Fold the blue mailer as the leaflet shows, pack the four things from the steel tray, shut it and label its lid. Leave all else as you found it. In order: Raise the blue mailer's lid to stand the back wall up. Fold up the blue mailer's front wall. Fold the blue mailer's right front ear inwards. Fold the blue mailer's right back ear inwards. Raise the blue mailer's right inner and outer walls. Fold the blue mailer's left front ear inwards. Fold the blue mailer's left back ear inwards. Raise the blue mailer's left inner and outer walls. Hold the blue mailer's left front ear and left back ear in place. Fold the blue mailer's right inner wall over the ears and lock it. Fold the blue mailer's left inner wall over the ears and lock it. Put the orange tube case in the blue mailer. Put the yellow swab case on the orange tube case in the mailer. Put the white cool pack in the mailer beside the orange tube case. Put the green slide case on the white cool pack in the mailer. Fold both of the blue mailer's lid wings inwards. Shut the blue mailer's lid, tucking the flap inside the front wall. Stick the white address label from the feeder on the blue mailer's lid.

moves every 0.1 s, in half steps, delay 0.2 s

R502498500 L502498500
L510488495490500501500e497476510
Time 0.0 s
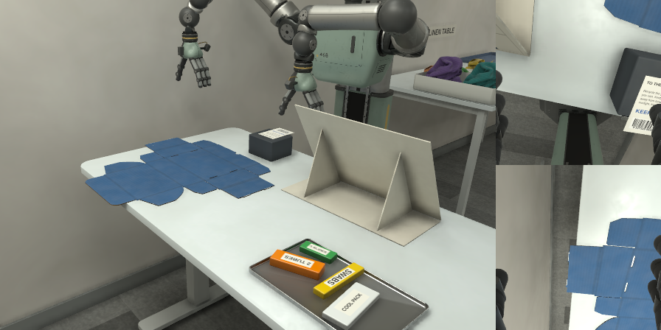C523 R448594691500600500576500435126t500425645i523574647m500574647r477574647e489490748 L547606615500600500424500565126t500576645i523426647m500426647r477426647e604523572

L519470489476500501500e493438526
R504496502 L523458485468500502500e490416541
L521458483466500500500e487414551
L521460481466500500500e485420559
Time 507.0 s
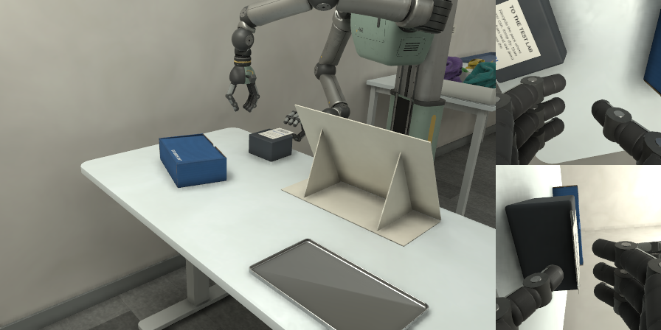C523 R545633662427500431500400500025t500478645i523520647m500520647r477520647e593599777 L498607646500600500407500464024t500521645i523480647m500480647r477480647e560510612

R481500485t500502500i500499500m500499500r500498500
R483500487t500504499i500497499m500497499r500497499
R491498490t500509497i500494499m500494499r500495499
Rt500500501i500499500m500500501r500500501
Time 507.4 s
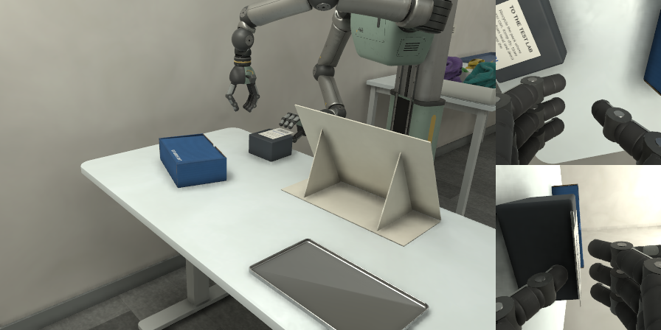C523 R540633659427500431500400500017t500482644i523517646m500517646r477517646e591600775 L498607646500600500407500464024t500521645i523480647m500480647r477480647e560510612

Rt500498502i500501501m500501501r500501501
Rt500495502i500503501m500503501
hold
Rr500501500
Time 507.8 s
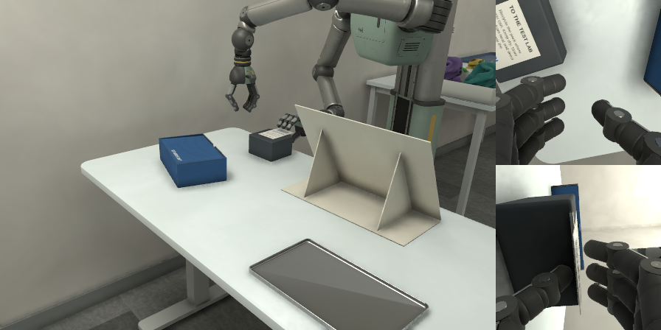C523 R539633658428500431500400500011t500486643i523514646m500515646r477515646e590600774 L498607646500600500407500464024t500521645i523480647m500480647r477480647e560510612

R502500500t500504500i500496500m500496500r500496500
R504502498i500495500m500495500r500495500
Rt500505500m500495500r500495500
R502500498t500505500i500495500m500495500r500495500
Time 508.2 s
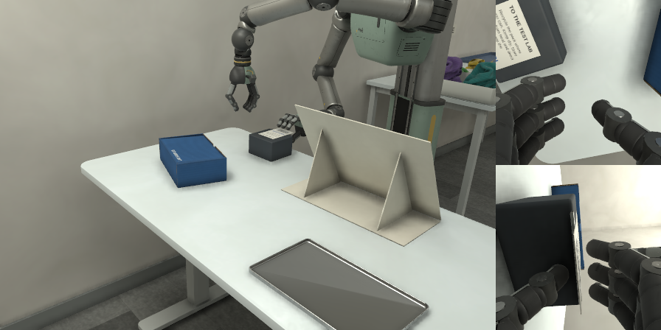C523 R539633658428500431500400500017t500482645i523516647m500516647r477516647e590600774 L498607646500600500407500464024t500521645i523480647m500480647r477480647e560510612

Rt500505500i500495500m500495500r500495500
Rt500505500i500495500m500495500r500495500
Rt500505500i500495500m500494500r500494500
Rt500505500i500499500m500497500r500499500
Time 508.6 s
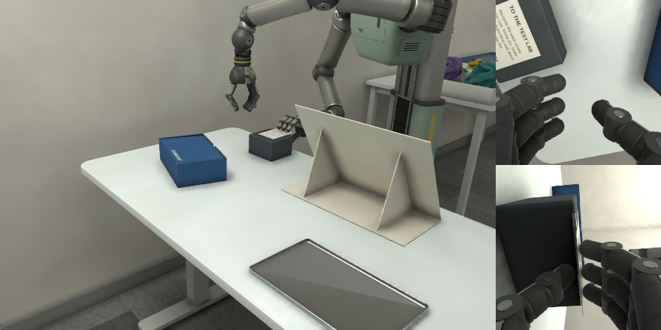C523 R539633658427500431500400500004t500488645i523510647m500510647r477509647e590601774 L498607646500600500407500464024t500521645i523480647m500480647r477480647e560510612

Rt500501499i500499499m500498499r500498499
Rt500503498i500497498m500497498r500497498
Rt500507496i500495497m500495497r500495497
Rt500508496i500495498r500494497
Ri500495498m500494498r500494498
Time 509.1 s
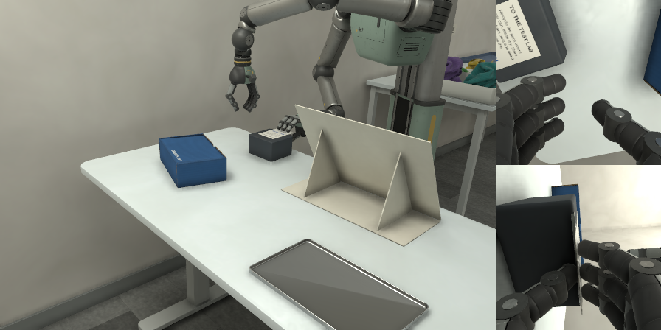C523 R539633658427500431500400500000t500491645i523508647m500508647r477508647e590601774 L498607646500600500407500464024t500521645i523480647m500480647r477480647e560510612

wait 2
R504500502
R506496504
R508492506
R510490505
R510488507t500508496i500496499
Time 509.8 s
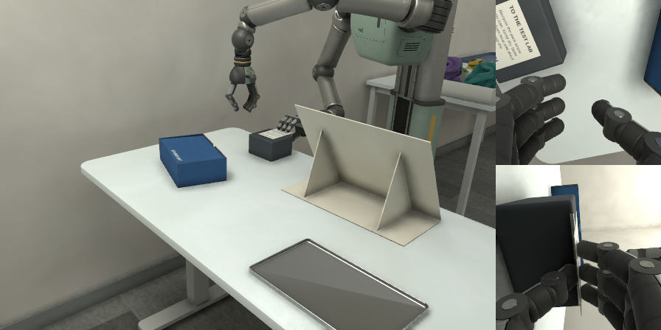C523 R539633658427500431500400500000t500492644i523507646m500507647r477507647e590600774 L498607646500600500407500464024t500521645i523480647m500480647r477480647e560510612

R508488506t500507497r500497499
R504488502m500494497r500498499
R504488502
R504488502
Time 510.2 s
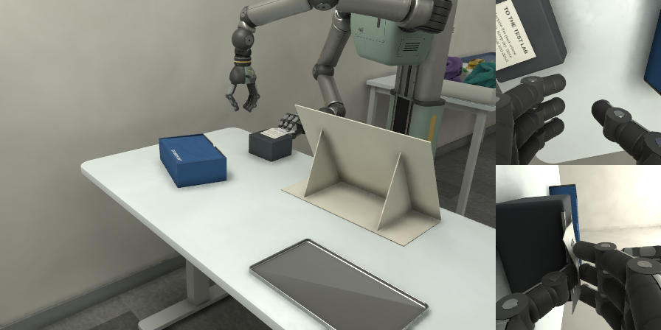C523 R540631659427500431500400500000t500493643i523505646m500507647r477504646e590600776 L499607647500600500407500464024t500521645i523480647m500480647r477480647e560510612

R504488500i500499500m500493497r500498499
R502488500
R504488500
R504488498i500498499
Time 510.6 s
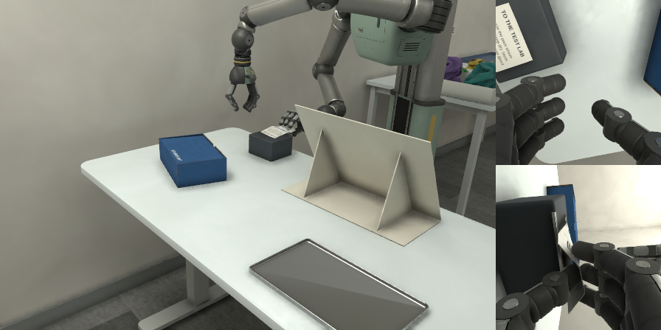C523 R541628660427500431500400500000t500494643i523504645m500507647r477503645e590599777 L498607646500600500407500464024t500521645i523480647m500480647r477480647e560510612

R504488498
R502488500
R500492500
hold
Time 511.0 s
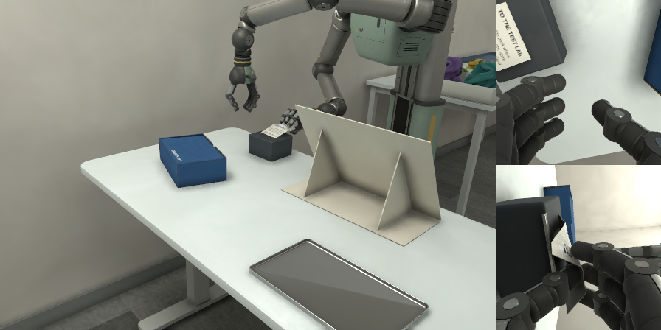C523 R541626659428500431500400500000t500494643i523503645m500507647r477501644e590598778 L498607646500600500407500464024t500521645i523480647m500480647r477480647e560510612

R502498500
Re492500498
hold
hold
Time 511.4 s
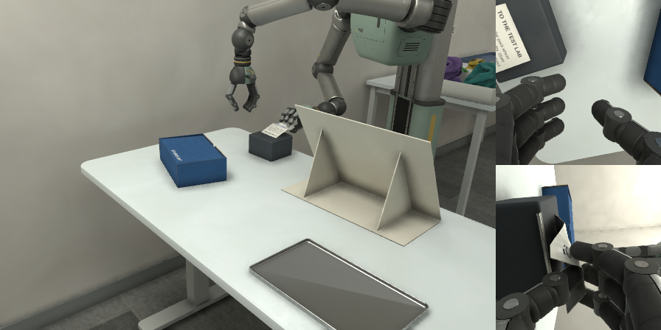C523 R541625660427500431500400500000t500494643i523502645m500507647r477501644e590598778 L498607646500600500407500464024t500521645i523480647m500480647r477480647e560510612

R502482496
R500468494
R498464494
R498462494
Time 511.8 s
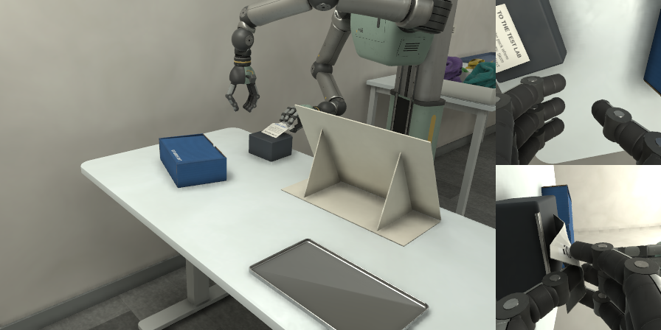C523 R541624659427500431500400500000t500494643i523502645m500507647r477501644e589598778 L498607646500600500407500464024t500521645i523480647m500480647r477480647e560510612

R494462492
R490464493
R489466491
R493468488
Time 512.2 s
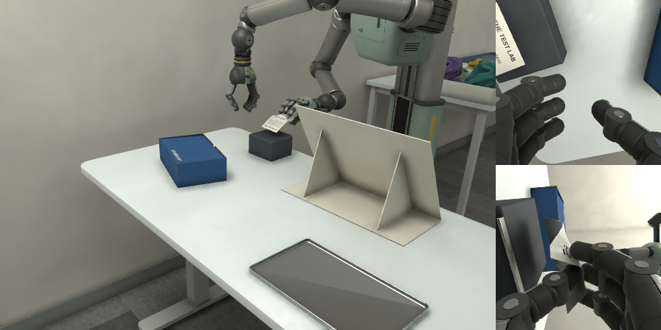C523 R539616658427500431500400500000t500494643i523502645m500507647r477501644e587597779 L498607646500600500407500464024t500521645i523480647m500480647r477480647e560510612

R498480492t500505498m500492496
R502492496
hold
hold
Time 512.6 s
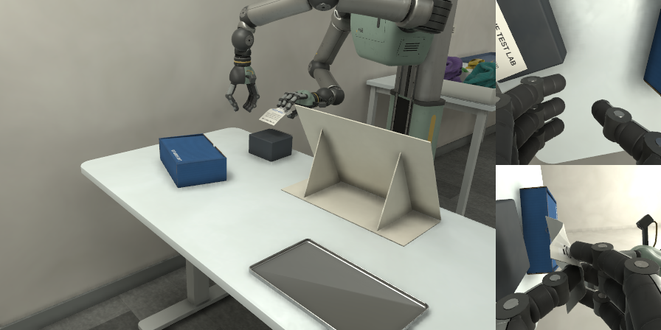C523 R537610656427500431500400500000t500494643i523502645m500507647r477501644e586597779 L498607646500600500407500464024t500521645i523480647m500480647r477480647e560510612

Ri500504501r500504501
Rm500491497
hold
Ri500504501r500504501
